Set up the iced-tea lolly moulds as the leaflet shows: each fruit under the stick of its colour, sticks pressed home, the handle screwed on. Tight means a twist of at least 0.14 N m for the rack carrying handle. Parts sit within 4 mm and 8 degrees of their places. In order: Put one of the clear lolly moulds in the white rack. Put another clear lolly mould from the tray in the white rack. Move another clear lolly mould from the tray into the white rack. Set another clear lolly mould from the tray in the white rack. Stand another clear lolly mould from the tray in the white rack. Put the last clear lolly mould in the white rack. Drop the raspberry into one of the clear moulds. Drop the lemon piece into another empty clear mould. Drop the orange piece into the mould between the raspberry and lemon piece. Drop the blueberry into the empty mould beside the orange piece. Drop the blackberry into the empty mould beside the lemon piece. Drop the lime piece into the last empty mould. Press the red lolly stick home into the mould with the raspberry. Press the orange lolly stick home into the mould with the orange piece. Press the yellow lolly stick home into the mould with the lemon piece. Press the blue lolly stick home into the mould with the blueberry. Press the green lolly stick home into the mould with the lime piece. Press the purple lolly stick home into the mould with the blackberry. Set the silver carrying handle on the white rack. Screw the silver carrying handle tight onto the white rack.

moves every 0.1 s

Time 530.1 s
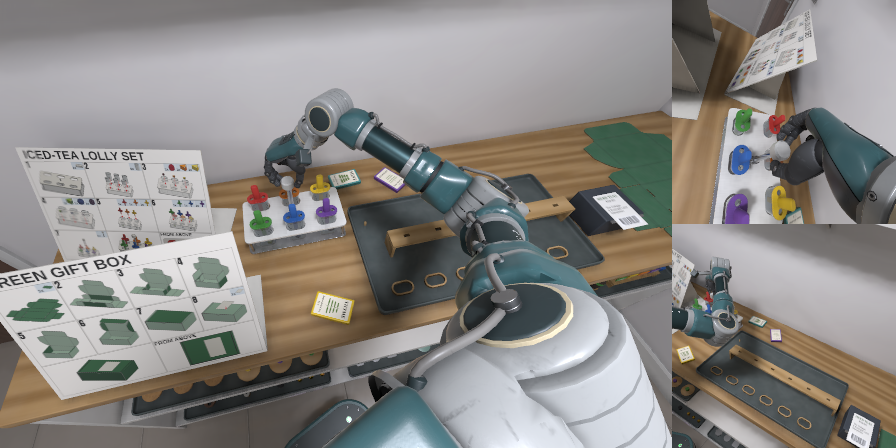C555 R469630372500600500404499527030t516523624i524568625m506568626r490540566l478540559e559596321 E466554

Ri500496500m500499500
Rt499504500i500496500m500501499
Rt500504499i499499500m500497499
Rt501515496i499494498m500490497r500500497l501500499
Rt502521494i498490497m499487496l501500497
Rr500500497
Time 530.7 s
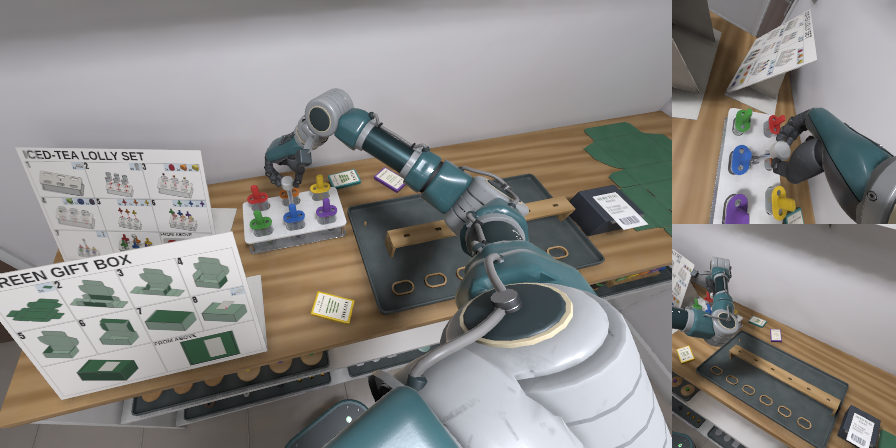C555 R469630372500600500404499527024t515527624i524566625m506566625r490540564l479540557e559596321 E466554

Rt502521494m499488496r500500497l500500498
R500499499t503525492i498488497m500486495r500500497l500500498
R500499499500501500500t503528490i498487496m500484494l500500498
R500499499500503500500t503529489i498486495m500484493r500501497l501501498
